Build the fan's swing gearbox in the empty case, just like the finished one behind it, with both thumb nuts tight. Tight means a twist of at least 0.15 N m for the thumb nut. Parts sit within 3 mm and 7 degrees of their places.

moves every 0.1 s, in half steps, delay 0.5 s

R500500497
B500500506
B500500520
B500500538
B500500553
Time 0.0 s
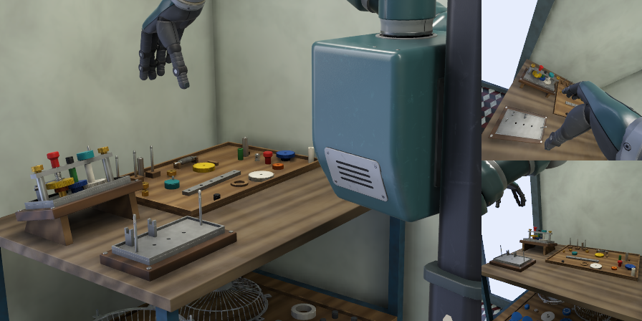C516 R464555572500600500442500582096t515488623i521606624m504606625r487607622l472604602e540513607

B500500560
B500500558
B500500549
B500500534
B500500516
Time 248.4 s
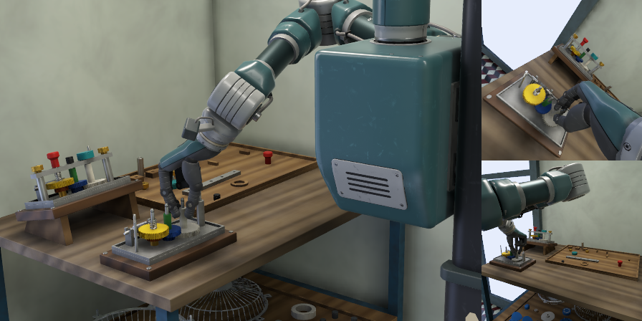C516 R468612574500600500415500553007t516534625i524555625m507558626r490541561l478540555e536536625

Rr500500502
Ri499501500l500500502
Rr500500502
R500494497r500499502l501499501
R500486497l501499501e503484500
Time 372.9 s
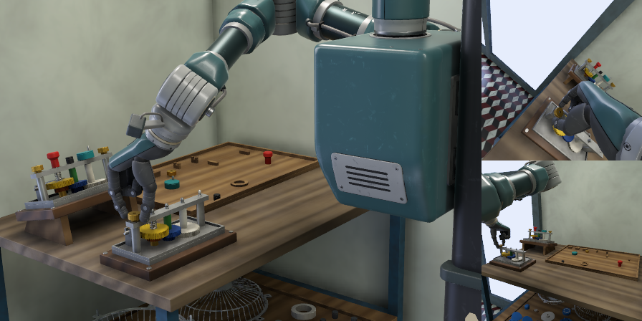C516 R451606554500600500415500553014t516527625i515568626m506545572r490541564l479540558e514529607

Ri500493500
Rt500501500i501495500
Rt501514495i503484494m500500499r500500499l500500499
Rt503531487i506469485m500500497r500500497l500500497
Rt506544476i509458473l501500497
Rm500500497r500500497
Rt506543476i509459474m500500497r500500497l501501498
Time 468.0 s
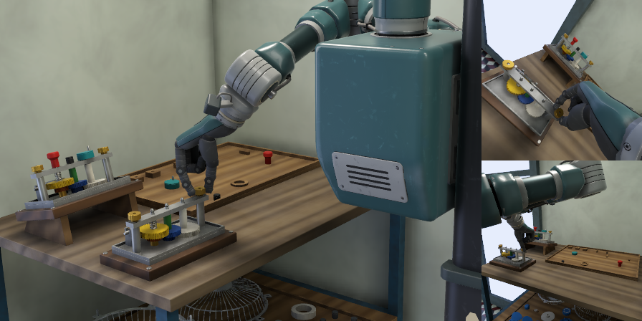C516 R475605583500600500412500548000t502536624i527555625m507544572r490541564l478540558e551534631

Rt510506498i494494498
Rt509507498
Rt508508498
Rt504499500i499502500
Rt502496500i499505500
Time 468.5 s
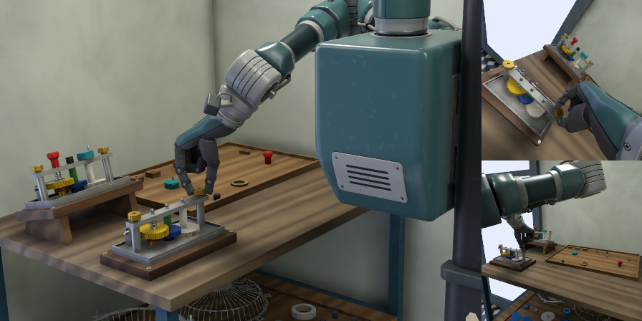C516 R475605583500600500412500548004t507532624i522559626m507544572r490541564l478540558e551534631

Rt500495500
Rt496497499i504503499
Rt490501500i510499500
Rt486506500i514495500
Rt487507500i511493500
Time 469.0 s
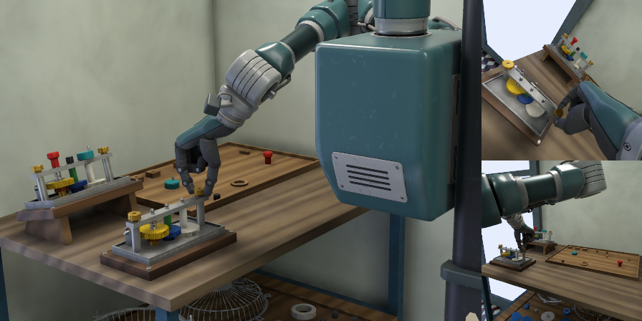C516 R475605583500600500412500548009t515529625i516562626m507544572r490541564l478540558e551534631

Rt494508499i504492499
Rt503509499i498491498
Rt508510499i495491498
Rt508506500
Rt507504500i496496499
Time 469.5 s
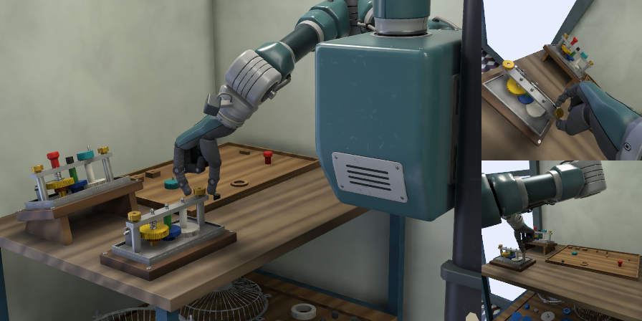C516 R475605583500600500412500548010t504529625i527563626m507544572r490541564l478540558e551534631

R500500497t508504499i496496498
Rt509504499i495496498
Rt509504499i494496498
Rt510505499i494496498
Rt510506498i494495497
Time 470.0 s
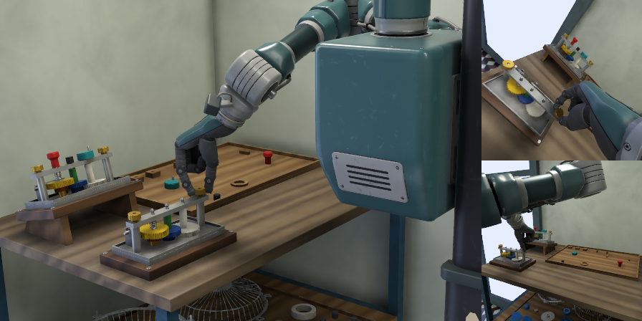C516 R475605583500600500412500548000t503536624i527555625m507544572r490541564l478540558e551534631

Rt510507498
Ri497493498
Rt504499499i498501500
Rt503497499i499503500
Rt502495500i499505500
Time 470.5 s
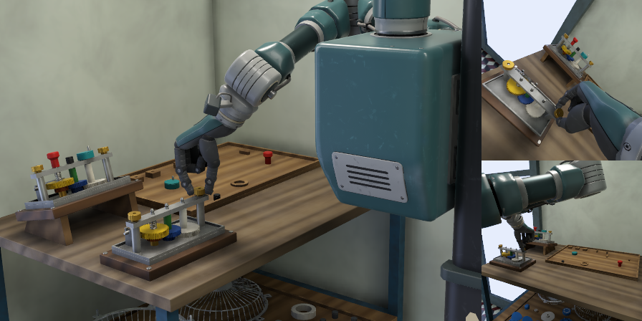C516 R475605583500600500412500548005t508532625i520559626m507544572r490541564l478540558e551534631

Rt498497500i501504500
Rt491499500i507501500
Rt486504500i512496500
Rt486507500i513493500
Rt492508500i508492500
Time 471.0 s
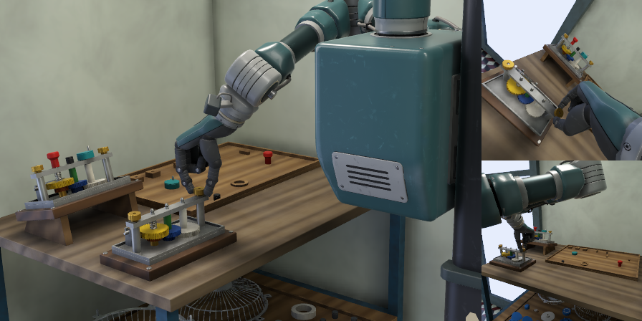C516 R475606583500600500412500548010t516528624i516563625m507544572r490541564l478540558e551534631

Rt500509500i501492499
Rt506509500i495491498
Rt508509499i494491497
Rt508504500i496495499
Rt508504499
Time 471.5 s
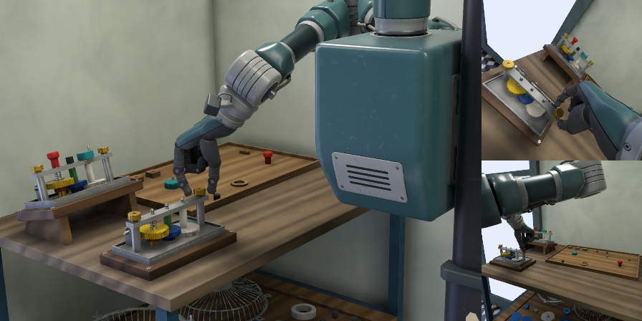C516 R475606583500600500412500548007t501530624i528561626m507544572r490541564l478540558e551534631

Rt509503499i496496498
Rt509504498i495496497
Rt510504498i494496497
Rt510506498i494495497
Rt510507498i495494498
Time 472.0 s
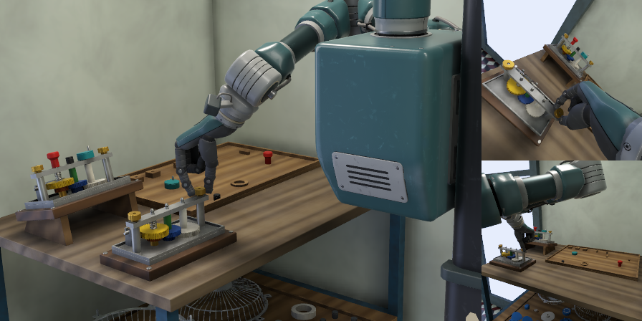C516 R475606583500600500412500548000t503536625i526556626m507544572r490541564l478540558e551534631

Rt509508498i496493498
hold
Rt503498500i498502500
Rt502495500i499505500
Rt500495500i500505500
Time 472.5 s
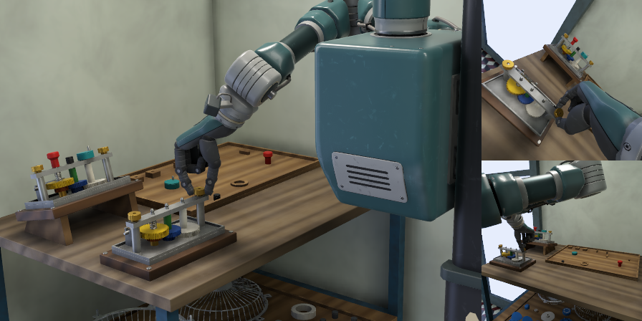C516 R475606583500600500412500548006t510531624i519560625m507544572r490541564l478540558e551534631

Rt494498500i505502500
Rt488502500i511498500
Rt486506500i514494500
Rt489508500i510493500
Rt497508500i503492499
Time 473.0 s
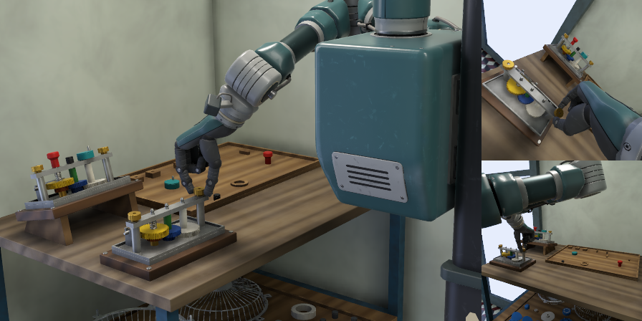C516 R475606583500600500412500548011t516528624i515564626m507544572r490541564l478540558e551534631

Rt504509499i497491498
Rt508509499i495491498
Rt508505499
Ri496495499
Rt508504500i496496498
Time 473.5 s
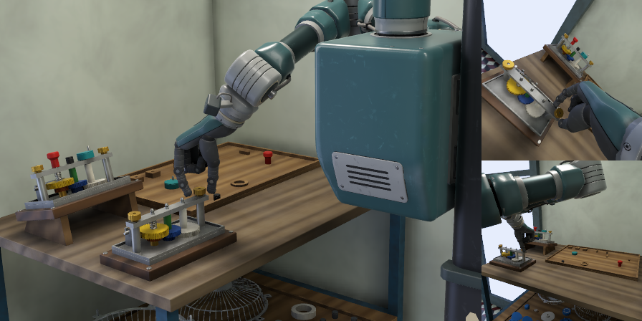C516 R475606583500600500412500548005t500532625i530560626m507544572r490541564l478540558e551534631

Rt509504499i495496497
Rt509504499i494496497
Rt510505498i494496497
Rt510506498i494495498
Rt510507498i496493498
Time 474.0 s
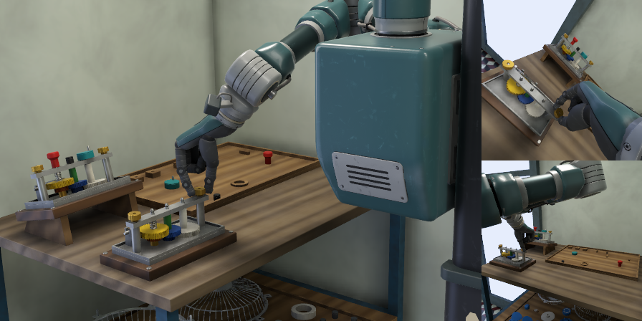C516 R475606583500600500412500548000t504535624i526556626m507544572r490541564l478540558e551534631

hold
Rt504499500i498501500
Rt502496500i498504500
Rt502495500i499505500
Rt497497500i503503500
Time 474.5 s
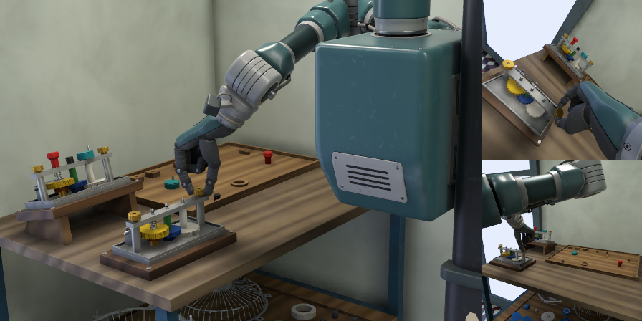C516 R475606583500600500412500548007t511531625i518561625m507544572r490541564l478540558e551534631

Rt491500500i509500500
Rt486505500i513496500
Rt486508499i512493499
Rt493508499i506492499
Rt501509499i499492498
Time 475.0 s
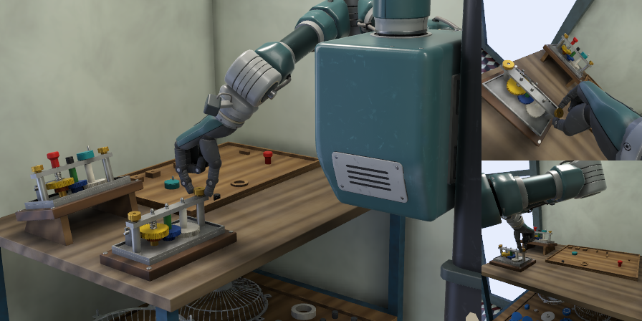C516 R475606583500600500412500548013t516526625i515565626m507544572r490541564l478540558e551534631

Rt507509499i495491498
Rt509506500i495493499
Ri496495499
R500500497t508504500
Rt508504499i496496498
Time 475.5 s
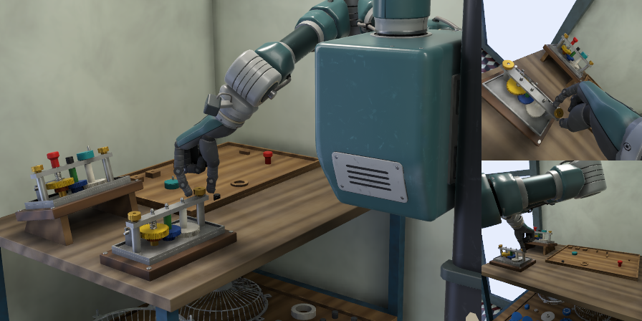C516 R475606583500600500412500548003t500533624i530558625m507544572r490541564l478540558e551534631

Rt509504499i495496498
Rt510505498i494496497
Rt510506498i494495497
Rt510507498i495494498
Rt509508498
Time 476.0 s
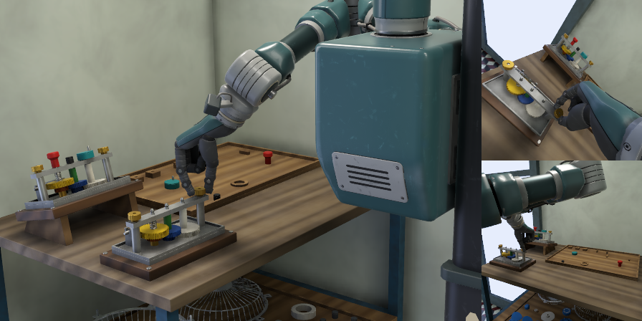C516 R475605583500600500412500548000t504535625i526556626m507544572r490541564l478540558e551534631

Rt505499500i497501500
Rt503497500i498503500
Rt502495500i498505500
Rt500496500i501504500
Rt493499500i506502500
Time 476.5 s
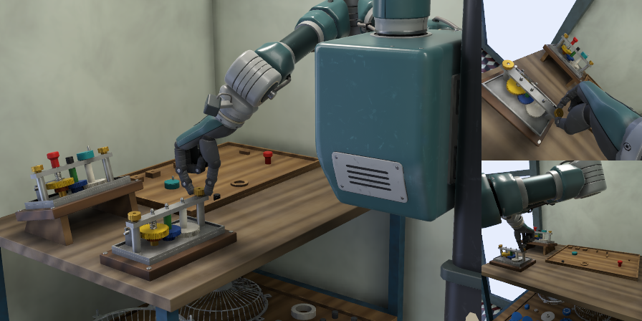C516 R475606583500600500412500548007t512531625i517561626m507544572r490541564l478540558e551534631

Rt487503500i512497500
Rt485507500i513493500
Rt490508499i509492499
Rt499509499i502492499
Rt505509499i496491498
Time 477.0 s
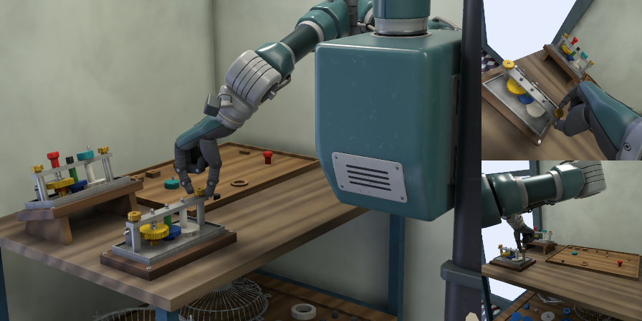C516 R475606583500600500412500548014t515526625i516565626m507544572r490541564l478540558e551534631

Rt508509499i494491498
Rt508505500i496495498
Rt508504500
Rt508504500i496496498
Rt509504499i495496498
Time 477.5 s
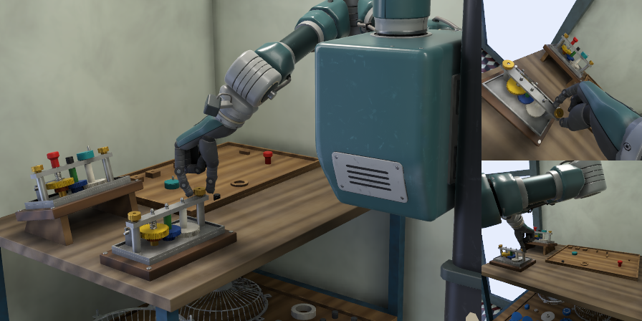C516 R475606583500600500412500548000t501535624i529557625m507544572r490541564l478540558e551534631

Rt510504499i494496498
Rt510505498i494495498
Rt510506498i494494498
Rt509507497
Rt508508497
